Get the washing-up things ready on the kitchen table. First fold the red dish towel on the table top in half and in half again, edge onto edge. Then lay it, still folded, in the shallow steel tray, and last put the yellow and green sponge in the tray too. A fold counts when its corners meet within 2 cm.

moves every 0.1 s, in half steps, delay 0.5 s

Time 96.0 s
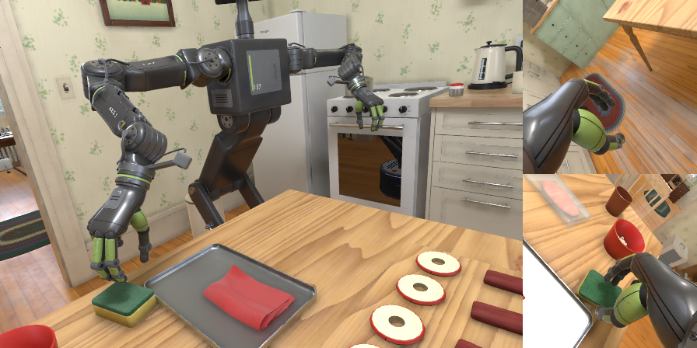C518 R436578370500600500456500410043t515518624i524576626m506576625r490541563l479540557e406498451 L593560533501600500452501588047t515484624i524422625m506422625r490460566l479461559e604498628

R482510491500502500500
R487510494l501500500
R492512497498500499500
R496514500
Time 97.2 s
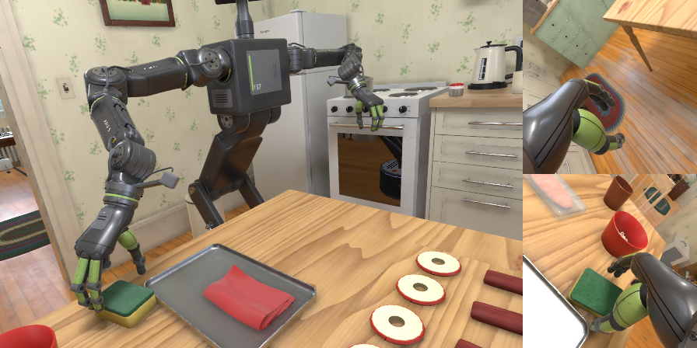C518 R430586367500600500455500411083t515497624i524596626m506596625r490540566l479539559e408503450 L593560533501600500452501588047t515484624i524422625m506422625r490460566l479461559e604498628

R502502501
hold
hold
Rt500502500i500499500m500498500
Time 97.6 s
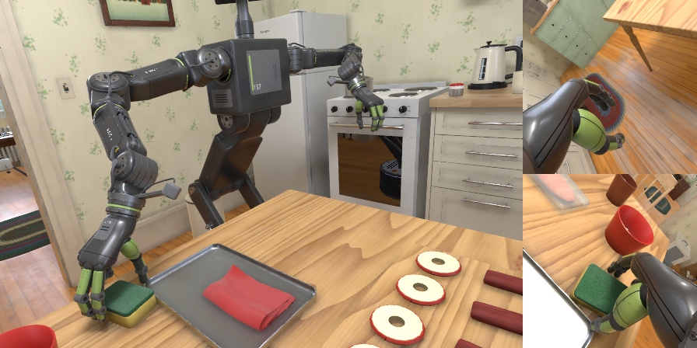C518 R430590367500600500455500411083t515497624i524596626m506596625r490540566l479539559e409506450 L593560533501600500452501588047t515484624i524422625m506422625r490460566l479461559e604498628

R501496503502500501500t500512500i500489500m500488500
R501498503t500512500m500488500
R501500503t500511500i500490500m500488500
Rt500511500i500490500m500490500
R499502502t500501500i500501500m500500499
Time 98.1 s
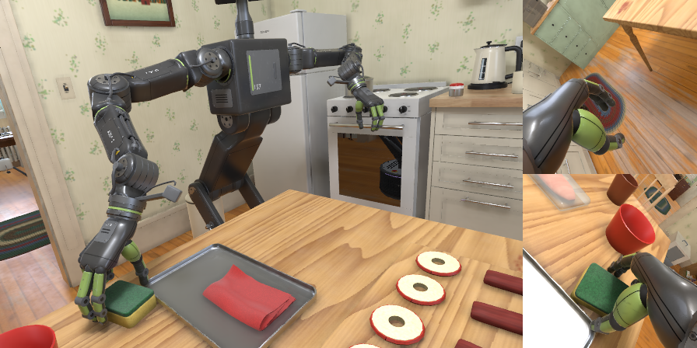C518 R430591367500600500455500411083t515497624i524596626m506596625r490540566l479539559e409507450 L593560533501600500452501588047t515484624i524422625m506422625r490460566l479461559e604498628

Rt500506500i500500499m500500499r500500499l500500499
R502502501t500511499i500499499m500498499r500500497l500500497
Rt500512500i500496500m500496500
Rt500513499i500494500m500493499r500500497l501500497
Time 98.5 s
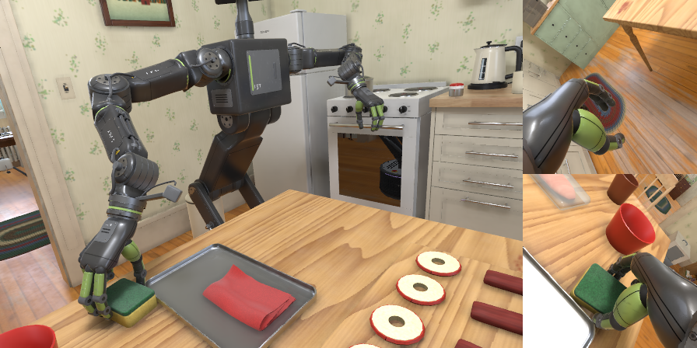C518 R430591367500600501455500411062t515507624i524585626m506583625r490540566l479539559e409507450 L593560533501600500452501588047t515484624i524422625m506422625r490460566l479461559e604498628

R499490502i499492500m500492499r500500497
R499478502l501501498
R500468500r500500497l500501498
R502460501i500495500l500500498
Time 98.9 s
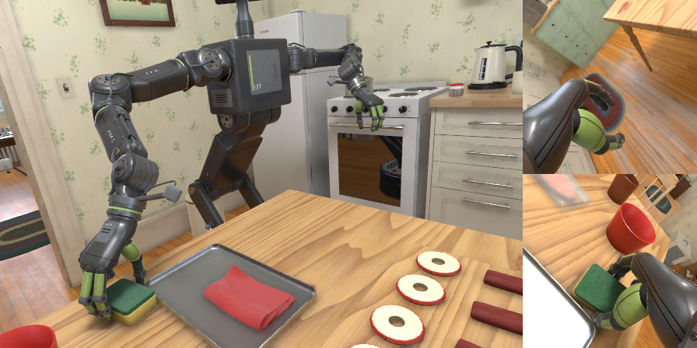C518 R430591367500600501455501411060t515509624i524585625m506583625r490540564l479539557e409507450 L593560533501600500452501588047t515484624i524422625m506422625r490460566l479461559e604498628

R501452503t501510500r500501497l500500498
R501450503t501512499i500494499m500493499l500501498
R501466503
Rt501512499i500493500r500501499
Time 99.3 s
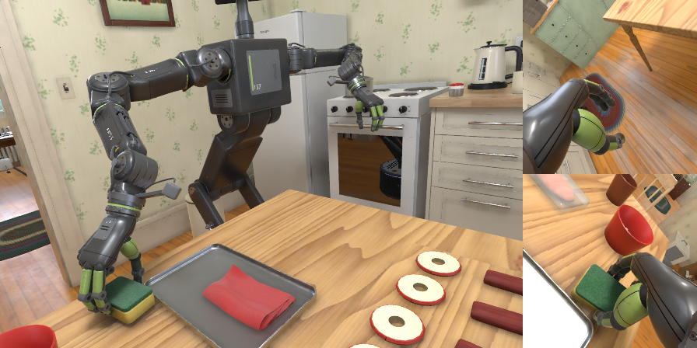C518 R430589367500600501455500411055t515511624i523582625m506581625r490540561l479540555e409506450 L593560533501600500452500588047t515484624i524422625m506422625r490460566l479461559e604498628

hold
R500498500r499501499l500501499
R502498501500498500500
R512498508500486500500
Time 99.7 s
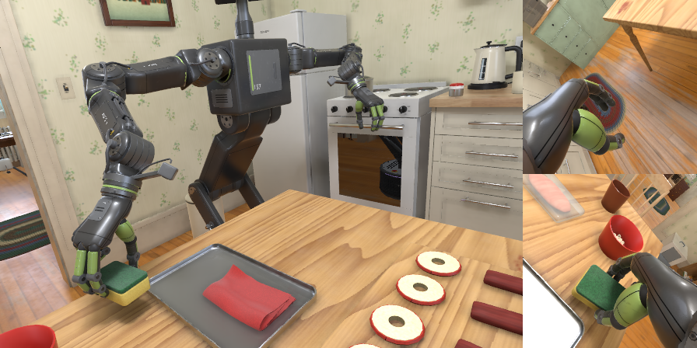C518 R430580367500600500455500411052t515513624i524581625m506579625r490541557l479541552e407500451 L593560533501600500452501588047t515484624i524422625m506422625r490460566l479461559e604498628

R523498517498472499500t501511499i499493499m500493499r500502499
R528498520498464499500
R526500519500462500500
R527500517500464500500t501512498
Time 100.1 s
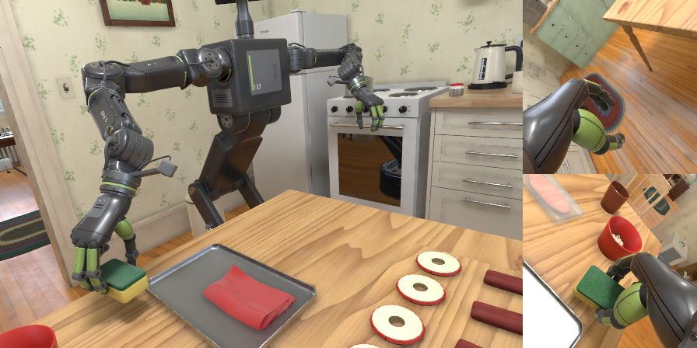C518 R430580367500600500455500411048t515515624i524579626m506578625r490542557l478542551e407499451 L593560533501600500452501588047t515484624i524422625m506422625r490460566l479461559e604498628

R527500517500464500500
R527498517498464499500
R527498517498464499500t500509499
R527498517500464500500t500507499
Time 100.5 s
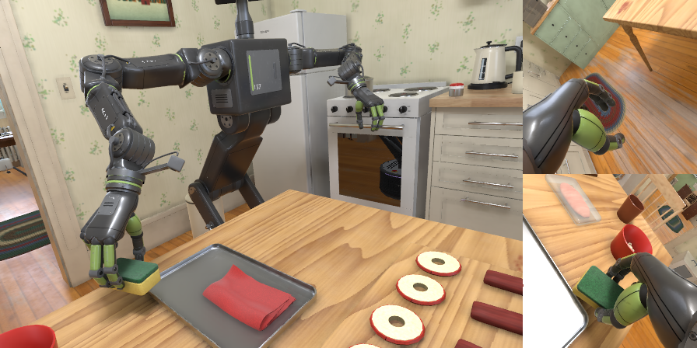C518 R434580370500600500475500403046t515516624i524578625m507576625r490543556l478542551e405496452 L593560533501600500452501588047t515484624i524422625m506422625r490460566l479461559e604498628

R527500517500464500500t500506500i500496500m500497500
R529500518500464500500t500505500i500498500
R528500520500464500500t500504500i500499500m500499500r500499501l500500501
R526500519498464499500t500502500r500499502l501499502
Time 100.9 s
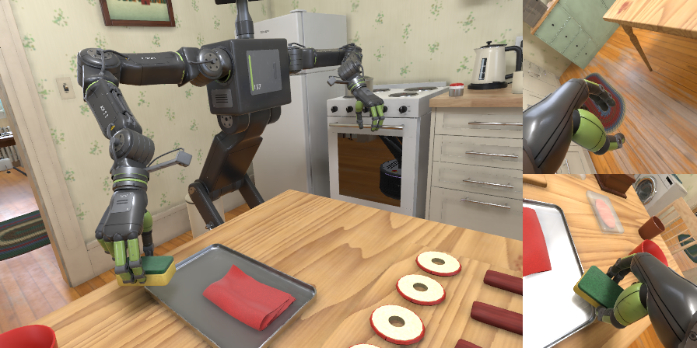C518 R440580373500600500502500400043t515518624i523577625m507575625r490543556l478542551e405492453 L593560533501600500452501588047t515484624i524422625m506422625r490460566l479461559e604498628

R527502517498464499500t500501500i500499500m500499500r500499503l501499503
R527506517500464500500t500501500i500500499r500499504l501499503
R527508517500464500500t500501500m499500500l500499503
R527514517500464500500t500501500r500499503
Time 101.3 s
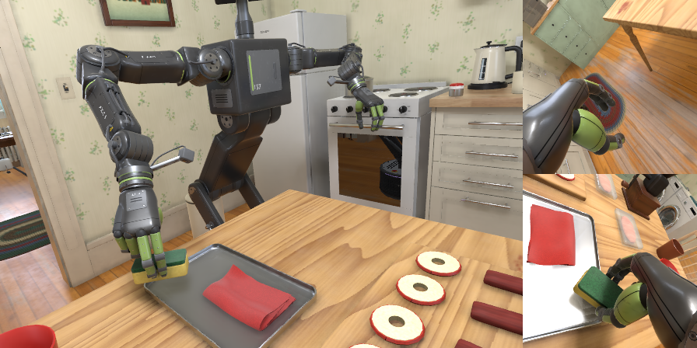C518 R446581377500600500528500404043t515517624i524577625m507575625r490543556l478542551e404490453 L593560533501600500452501588047t515484624i524422625m506422625r490460566l479461559e604498628

R525522516498466499500t501504499i500498500m500498499
R517526514498476499500t501508499i500496500m500496499r500500499l501500499
R509526508500486500500t501511498i499495500m500495499r500500497l501501498
R505522503i499495500
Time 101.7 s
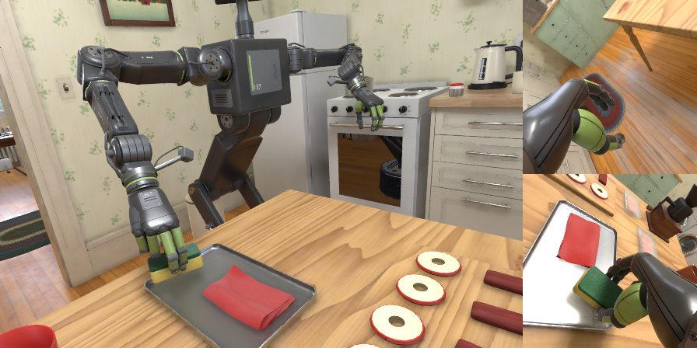C518 R451582380500600500553500415045t515516625i524577625m507575625r490542560l479541554e405491453 L593560533501600500452501588047t515484624i524422625m506422625r490460566l479461559e604498628

R502516501t500512499i499494500m500494499r500501497l500501498
R501508503t500510499l500500498
R501502503t500507499i500495499m500495499r500501498l500501498
Rt500505499i500497499m500497499
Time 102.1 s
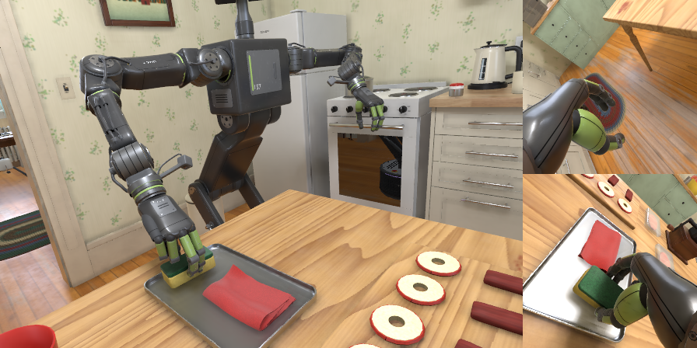C518 R456588383501600500569500427045t515516624i524577625m506575625r490541561l479540555e405496452 L593560533501600500452501588047t515484624i524422625m506422625r490460566l479461559e604498628

Rt500503500i500498500m500498500l500500501
Rt500502500i500499500r500500501
R499498502t500501500i500499500m500499500l500499500
Rt500499500i500501500m500501500r500500499l500500499
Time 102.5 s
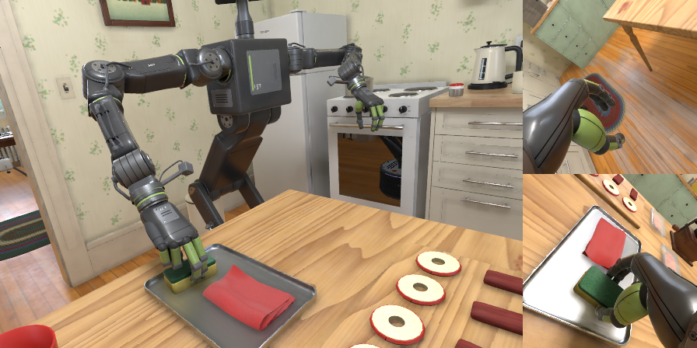C518 R456591383501600500570500428043t515518624i523577625m506575625r490542558l479541552e406499451 L593560533501600500452501588047t515484624i524422625m506422625r490460566l479461559e604498628

Rt500497500i500503500m500503500r500500499
R501498503t500496500i500505500m500505500
Rt500486500i500513500m500515500r500498503l501498502
R501494503t500488500i500510500m500513500r500498506l501498506
R499484502
R502470501
R502456501i500501500r500500502l500500502
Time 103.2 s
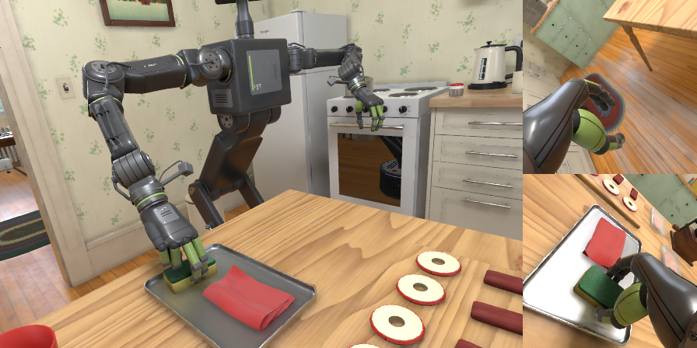C518 R456591383501600500570500428048t515515624i524579625m506577625r490542557l478541551e406499451 L593560533501600500452501588047t515484624i524422625m506422625r490460566l479461559e604498628

R501446503r500500502l500500502
R501430510r500500502
R503416521r500500502
R504412543499500502500
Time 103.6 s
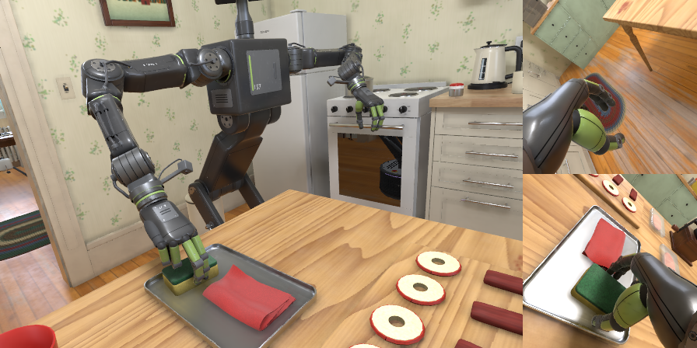C518 R456589383500600500570500428072t515503624i524590625m506591625r490540562l479539557e406498452 L593560533501600500452501588047t515484624i524422625m506422625r490460566l479461559e604498628

R503418562
R504430576
R506438580
R506450575
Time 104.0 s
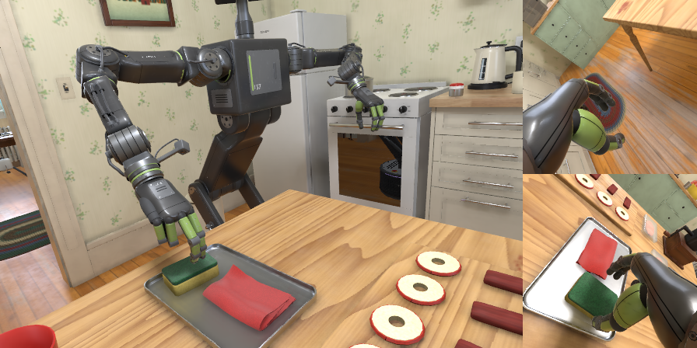C518 R456576384501600500570500428073t515503624i524591625m506591625r490540565l479539559e404490453 L593560533501600500452500588047t515484624i524422625m506422625r490460566l479461559e604498628

R506460561
R503478535
hold
hold
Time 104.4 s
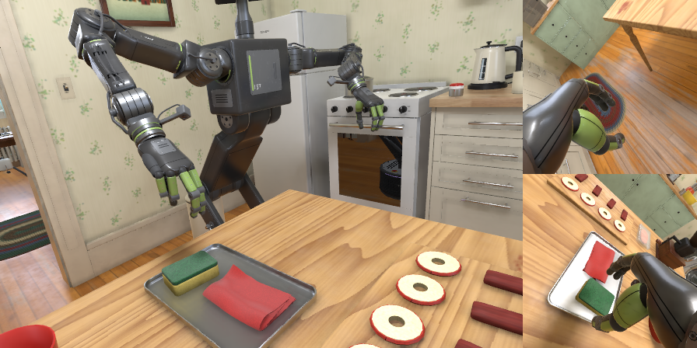C518 R457560397500600499570500428073t515503624i524591625m506591625r490540566l479539559e403469460 L593560533501600500452501588047t515484624i524422625m506422625r490460566l479461559e604498628

hold
R500498500
hold
hold
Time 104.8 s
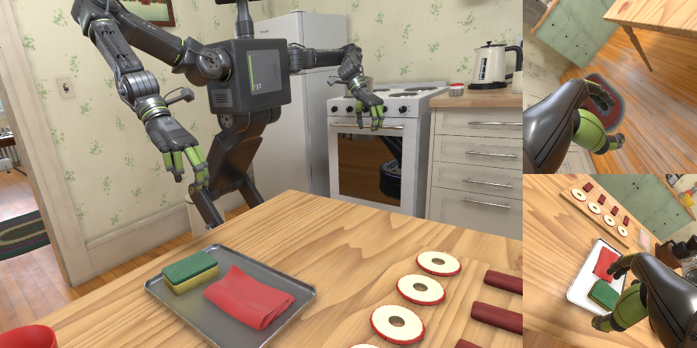C518 R458553408500600499570499428073t515502624i524591625m506591625r490540566l479539559e404456468 L593560534501600500452501588047t515484624i524422625m506422625r490460566l479461559e604498628

hold
hold
hold
hold
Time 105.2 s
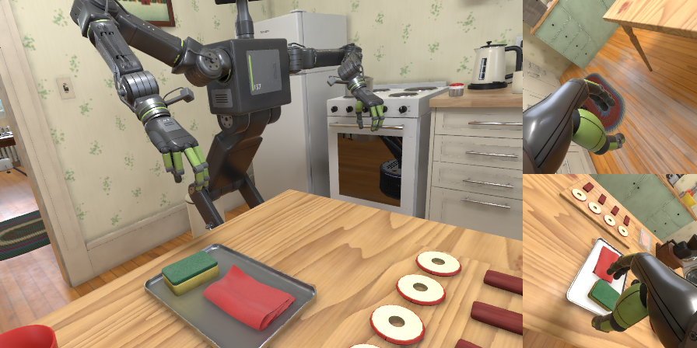C518 R458553407500600500570500428073t515502624i524591625m506591625r490540566l479539559e404456468 L593560533501600500452501588047t515484624i524422625m506422625r490460566l479461559e604498628

hold
hold
hold
hold
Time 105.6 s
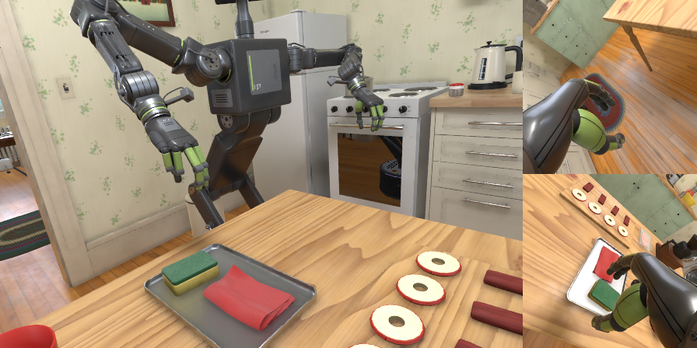C518 R458553407500600500570500428073t515502624i524591625m506591625r490540566l479539559e404457468 L593560533501600500452501588047t515484624i524422625m506422625r490460566l479461559e604498628

hold
hold
hold
hold
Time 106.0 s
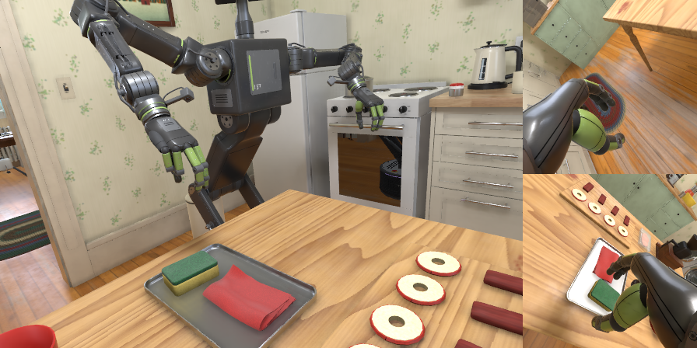C518 R458553407500600500570500428073t515502624i524591625m506591625r490540566l479539559e404457468 L593560533501600500452501588047t515484624i524422625m506422625r490460566l479461559e604498628

done
